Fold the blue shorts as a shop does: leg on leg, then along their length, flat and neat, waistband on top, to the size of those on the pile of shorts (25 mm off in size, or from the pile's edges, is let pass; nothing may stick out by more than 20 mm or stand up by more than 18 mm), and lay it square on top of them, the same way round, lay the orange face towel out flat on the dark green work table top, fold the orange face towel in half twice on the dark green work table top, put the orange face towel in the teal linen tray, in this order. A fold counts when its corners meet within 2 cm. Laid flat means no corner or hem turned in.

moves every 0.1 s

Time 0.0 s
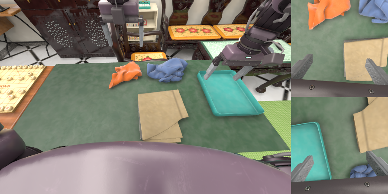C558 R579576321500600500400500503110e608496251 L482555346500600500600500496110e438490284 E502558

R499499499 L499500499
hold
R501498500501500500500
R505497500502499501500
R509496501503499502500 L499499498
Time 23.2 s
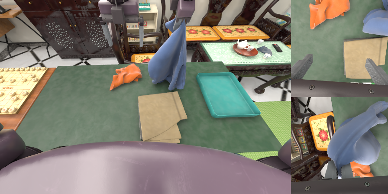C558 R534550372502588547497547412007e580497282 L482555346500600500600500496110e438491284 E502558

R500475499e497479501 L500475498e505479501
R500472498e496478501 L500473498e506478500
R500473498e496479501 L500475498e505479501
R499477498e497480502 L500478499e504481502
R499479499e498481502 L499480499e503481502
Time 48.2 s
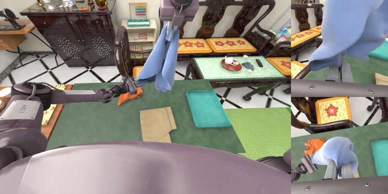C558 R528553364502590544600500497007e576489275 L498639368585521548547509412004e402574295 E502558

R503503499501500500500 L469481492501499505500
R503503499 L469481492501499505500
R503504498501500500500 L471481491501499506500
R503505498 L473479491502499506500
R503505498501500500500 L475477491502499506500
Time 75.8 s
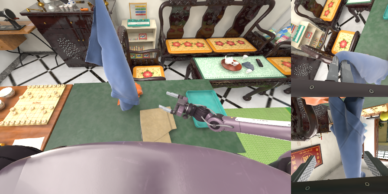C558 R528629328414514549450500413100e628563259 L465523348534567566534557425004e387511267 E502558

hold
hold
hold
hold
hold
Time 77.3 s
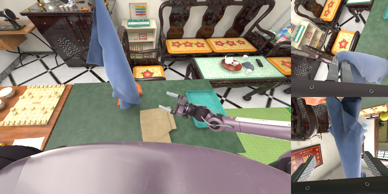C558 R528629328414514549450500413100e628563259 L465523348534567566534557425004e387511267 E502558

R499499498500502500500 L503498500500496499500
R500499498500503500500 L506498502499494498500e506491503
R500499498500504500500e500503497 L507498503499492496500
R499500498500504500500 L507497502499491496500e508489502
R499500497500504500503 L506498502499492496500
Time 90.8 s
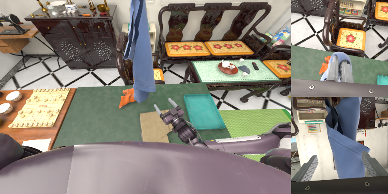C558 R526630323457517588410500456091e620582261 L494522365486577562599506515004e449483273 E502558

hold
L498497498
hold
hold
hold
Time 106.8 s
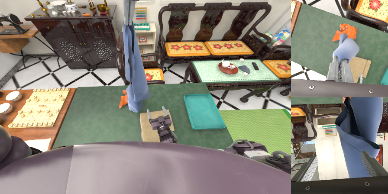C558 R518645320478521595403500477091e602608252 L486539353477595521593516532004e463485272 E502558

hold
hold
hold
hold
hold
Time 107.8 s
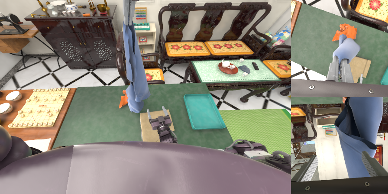C558 R518645320478521595403500477091e602608252 L486539353477595521593516532004e463485272 E502558

hold
hold
hold
hold
hold
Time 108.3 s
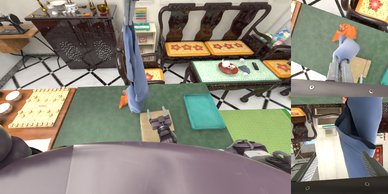C558 R518645320478521595403500477091e602608252 L486539353477595521593516532004e463485272 E502558

hold
hold
hold
hold
hold
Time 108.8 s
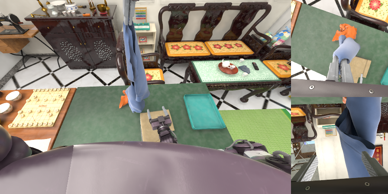C558 R518645320478521595403500477091e602608252 L486539353477595521593516532004e463485272 E502558

hold
hold
hold
hold
hold
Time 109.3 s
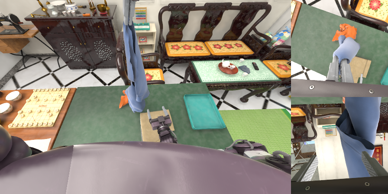C558 R518645320478521595403500477091e602608252 L486539353477595521593516532004e463485272 E502558

hold
hold
hold
hold
hold
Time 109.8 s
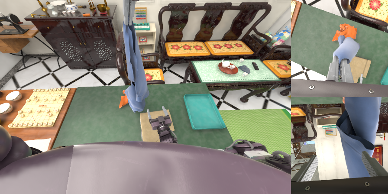C558 R518645320478521595403500477091e602608252 L486539353477595521593516532004e463485272 E502558

hold
hold
hold
hold
hold
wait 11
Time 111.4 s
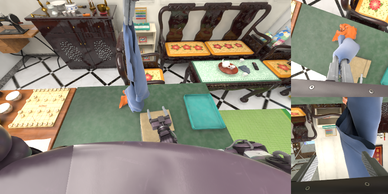C558 R518645320478521595403500477091e602608252 L486539353477595521593516532004e463485272 E502558

hold
hold
hold
hold
hold
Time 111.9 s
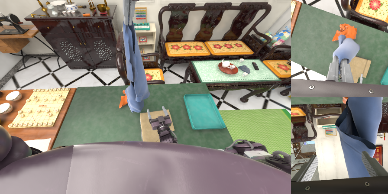C558 R518645320478521595403500477091e602608252 L486539353477595521593516532004e463485272 E502558

hold
hold
hold
hold
hold
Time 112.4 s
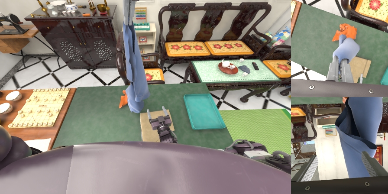C558 R518645320478521595403500477091e602608252 L486539353477595521593516532004e463485272 E502558

hold
hold
hold
hold
hold
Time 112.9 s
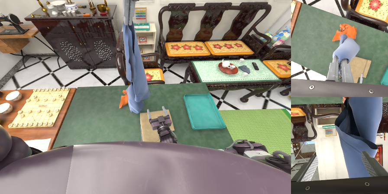C558 R518645320478521595403500477091e602608252 L486539353477595521593516532004e463485272 E502558

hold
hold
hold
hold
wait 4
R493497500499502500500e494506495
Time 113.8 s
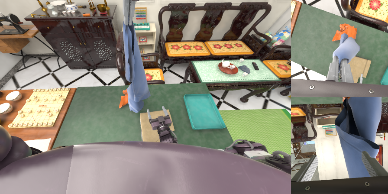C558 R517645320478521595403500478091e602608252 L486539353477595521593516532004e463485272 E502558

R486494501497503500500e487512490
R480492502495504499500e479517486
R476490504495505499500e471520483
R474489505494506499500e463522481
R473490504494506499500e457521480
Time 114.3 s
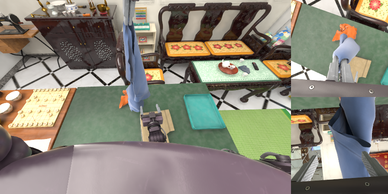C558 R507641322486529595401499486091e588618243 L486539353477595521593516532004e463485272 E502558

R473490503494506499500e454518482
R475491503494506499505e452514484
R479493506494505499500e454510486
R483495508495505499500e457506488
R488498510497505500500e464503490
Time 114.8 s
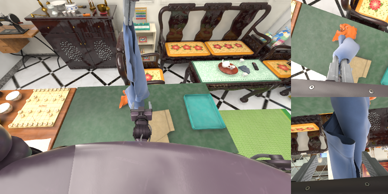C558 R494637326498540591400500497096e564625234 L486539353477595521593515532004e463485273 E502558

R493501512498505500504e472501492
R497504513499504500497e477499493
R499506514499504500500e480499494 L500498498
R500506515499503500500
R499506515499503501500
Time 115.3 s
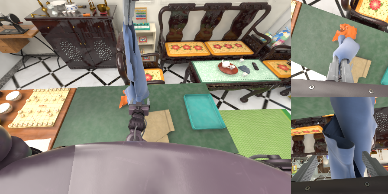C558 R493640335504543590400500505093e551625231 L485539353477595521593515532004e463485272 E502558

R500506515499504501500
R501506515499504500500
R500505511500503500500
R500503508500502500500 L500499498
hold
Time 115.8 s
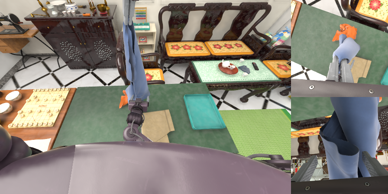C558 R493643341509544589401500510093e546624236 L485539353477595521593515532004e463485272 E502558

hold
hold
R501499499500500500484
hold
R500499499
hold
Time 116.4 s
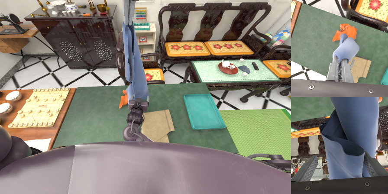C558 R493643342509544589401500510092e545624236 L485539353477595521593515532004e463485272 E502558

hold
hold
R500500499500500500485
hold
hold
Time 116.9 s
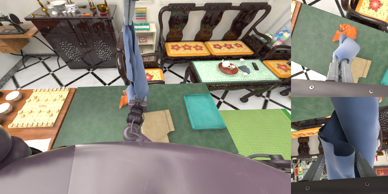C558 R493643342509544589401500510062e545624236 L485539353477595521593515532004e463485272 E502558

hold
R500499498500500500485
hold
hold
R501499499
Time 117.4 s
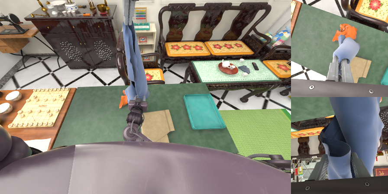C558 R493643342509544589401500510047e545624236 L485539353477595521593515532004e463485272 E502558

R501499499500500500490
R500499499500500500484
R500499499
hold
R500499499501500500490
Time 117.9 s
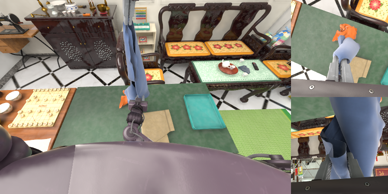C558 R493643342509544589401500510031e545624236 L485539353477595521593515532004e463485272 E502558

R500499499501500500490
R501499499500500500494
hold
hold
hold
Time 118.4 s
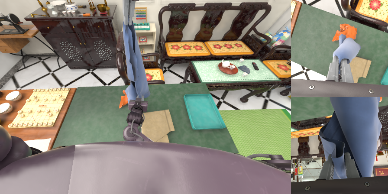C558 R493643342509544589401500510021e545624236 L485539353477595521593515532004e463485272 E502558

hold
hold
R500500498500500500493
R500500498500500500493
R500499499500500500495
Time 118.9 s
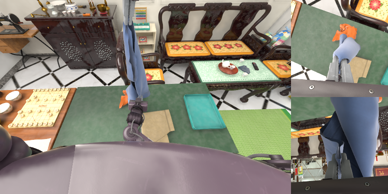C558 R493643342509544589401500511006e545624236 L485539353477595521593515532004e463485272 E502558

R500499499
hold
hold
hold
hold
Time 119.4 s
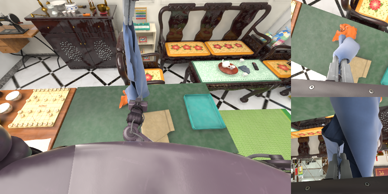C558 R493643342509544589401500511004e545624236 L485539353477595521593515532004e463485272 E502558

hold
hold
hold
hold
hold
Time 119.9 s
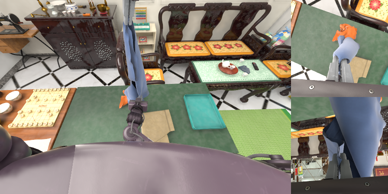C558 R493643342509544589401500510004e545624236 L485539353477595521593515532004e463485272 E502558

hold
R501499499
hold
R501499499
hold
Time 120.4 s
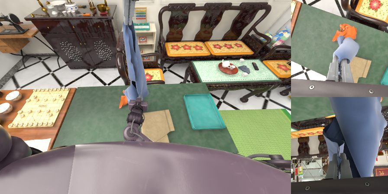C558 R493643342509544589401500510004e545624236 L485539353477595521593515532004e463485272 E502558

hold
hold
hold
hold
hold
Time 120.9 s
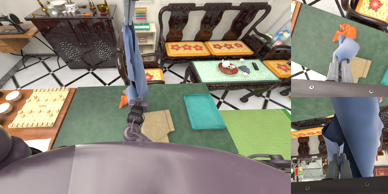C558 R493643342509544589401500510004e545624236 L485539353477595521593515532004e463485272 E502558

hold
hold
hold
hold
hold
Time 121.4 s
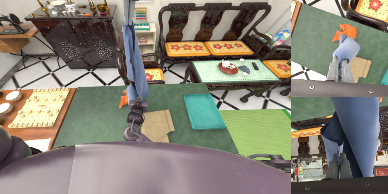C558 R493643342509544589401500510004e545624236 L485539353477595521593515532004e463485272 E502558

hold
hold
hold
hold
hold
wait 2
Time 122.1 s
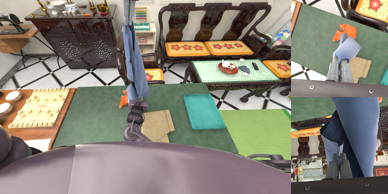C558 R493643342509544589401500510004e545624236 L485539353477595521593515532004e463485272 E502558

Re508501515
Re516501529
Re517499534
Re515496533
Re513494533
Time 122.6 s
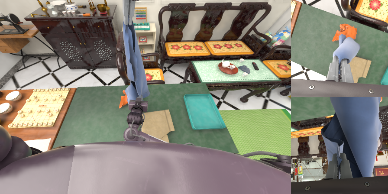C558 R493643342509544589401500510004e552624249 L485539353477595521593515532004e463485272 E502558

Re511493531
R501498498e510494523 L499498497500501500500
R505496498500498499500 L498498497500503500500
R509494497499495498500e523497508 L496499497500506501500
R515491496498492498500 L493499497501510501500
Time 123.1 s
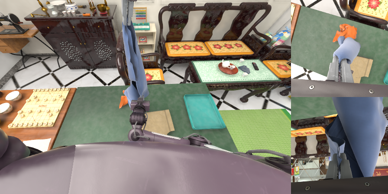C558 R496641341506545589400502505004e561621259 L484539353478595522595516526004e461484272 E502558

R518489496498490498500 L492499497501512502500
R518488496499490497500 L492499496501512502500
R517487496499490497500 L492499495501512502500
R517487496498490497500 L491498495501512502500
R518488496498490497500 L491499496500512502500
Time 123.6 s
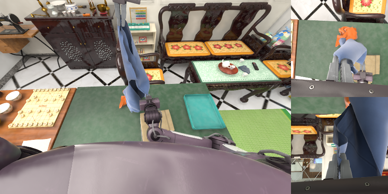C558 R505636340493548587401506488004e581617259 L480539352480594528598519505004e450481268 E502558

R518488496499490498500e546481497 L492499497500512501500
R518488495499490498500 L493498497501512501500
R518486496498490497500 L492498497501513502500
R517485496498489497500 L490499496501513502500e483500500
R517485496498489497500 L490499496501512502500
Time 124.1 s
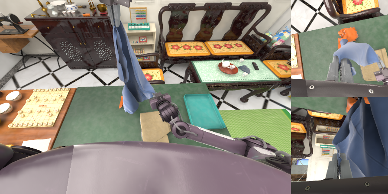C558 R516628338478552582406511467004e605605254 L475539351485593533595523480004e440480266 E502558

R516484495498490496500 L490499497501512502500
R515483496498492493500 L489499497501512502500e484502501
R514481497498493491500 L489499496501512503500
R513481498499494490500 L489499497501511503500
R513481497499494490500 L489499497501511503500e487502499
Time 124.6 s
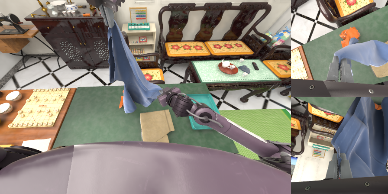C558 R525618337475558578414524455004e616596248 L470539350488592538587528460004e431480263 E502558

R513482498498494490500e491509508 L490499496500510502500
R513482499498495491500e489506521 L490499496500509502500e484505503
R514480500498495491500e489501532 L489499496501510502500
R514479500498494490500e493490540 L488499496501512503500e482506500
R515477500498493489500e502474541 L488498495501512503500e481507501
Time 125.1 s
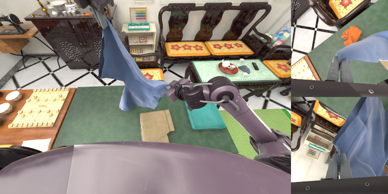C558 R532608337477563574423535446004e612595259 L465539349491591540577532445004e421482263 E502558

R517476499498493488500e512456536 L488499495501512503500
R516476499498494489500e519443528 L489499496501511503500
R513476499498494490500e518439520 L490498496501511502500
R512476499498494491500e513443512 L490498495500511502500e487506499
R510475499498494491500e509447507 L490499495500510503500
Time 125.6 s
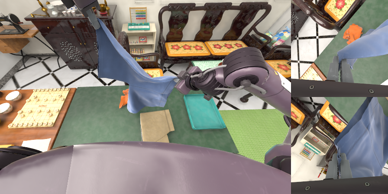C558 R541594338482570569440548436004e621566272 L459539347496590543560536429004e413485260 E502558

R508473500498494491500e505450505 L490500497501510503500e486508504
R507471501497494491500e501451504 L489499497501511503500
R505469502496493491500e498453502 L488499497501511504500
R504468502496493491500e495454501 L489499496501511505500
R504465501496493491500e493454500 L489498496501511505500e491505500
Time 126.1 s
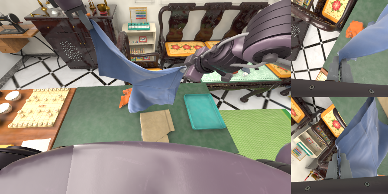C558 R545580339486577563455552427004e622540273 L454539346498590544543541419004e406488258 E502558

R502462502497493490500e489453499 L489498497501511504500e488508504
R500461503496493490500e486454498 L489500497500510504500
R500460502496493491500e484455494 L489500498501510505500
R501460501496493491500e484457491 L489499498501511505500
R503461500496493491500e481459490 L489498497501511505500
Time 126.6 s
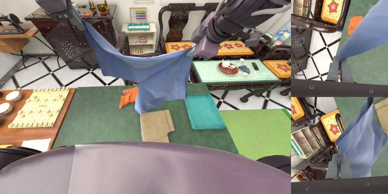C558 R546560340493583555475552418004e615515269 L448539346500589546522545413004e401492257 E502558

R503462500496493491500e479461489 L490498496501511505500
R503462501496493491500e476463488 L490499496501511505500e491509502
R503464502496493491500e473465488 L489500497501511505500
R501471502497494492500e476472489 L491500498500509504500e492508503
R500479500498496494500e481480492 L494499498500506502500
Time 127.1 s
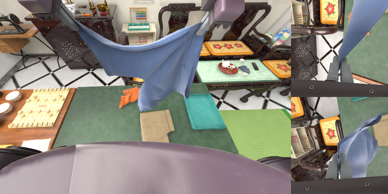C558 R547540342501588547495547412004e603496263 L442539345502588547498547412004e396496256 E502558

R501489499 L497500498500503501500
hold
hold
R502499498
hold
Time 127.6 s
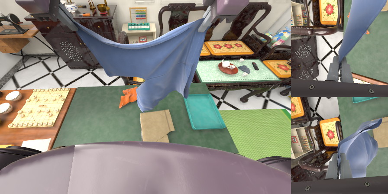C558 R547539342502588547496547412004e600493261 L442539345502588547497547412004e395497256 E502558

hold
hold
hold
hold
hold
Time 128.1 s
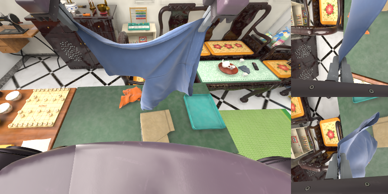C558 R547539342502588547496547412004e600493261 L442539345502588547497547412004e395497256 E502558

hold
hold
hold
hold
hold
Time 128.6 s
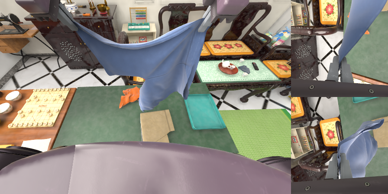C558 R547539342502588547496547412004e600494261 L442539345502588547497547412004e395497256 E502558

hold
hold
hold
hold
hold
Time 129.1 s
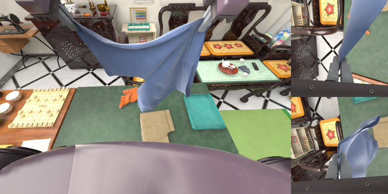C558 R547539342502588547496547412004e600494261 L442539345502588547497547412004e395497256 E502558

hold
hold
hold
hold
hold
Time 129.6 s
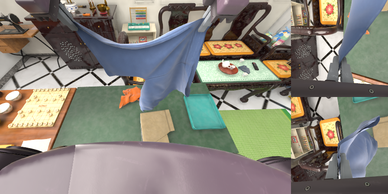C558 R547539342502588547496547412004e600494261 L442539345502588547497547412004e395497256 E502558

hold
hold
hold
hold
hold
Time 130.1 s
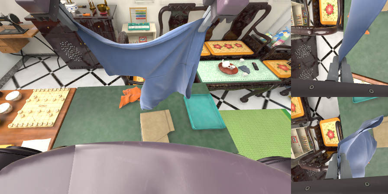C558 R547539342502588547496547412004e600494261 L442539345502588547497547412004e395497256 E502558

hold
hold
hold
hold
hold
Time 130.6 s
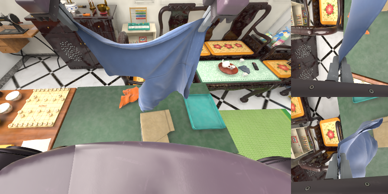C558 R547539342502588547496547412004e600494261 L442539345502588547497547412004e395497256 E502558

hold
hold
hold
hold
hold
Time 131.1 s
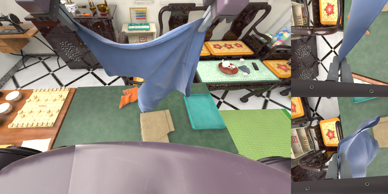C558 R547539342502588547496547412004e600494261 L442539345502588547497547412004e395497256 E502558

hold
hold
hold
hold
hold
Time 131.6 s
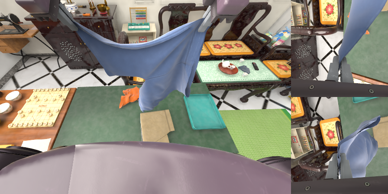C558 R547539342502588547496547412004e600494261 L442539345502588547497547412004e395497256 E502558

hold
hold
hold
hold
hold
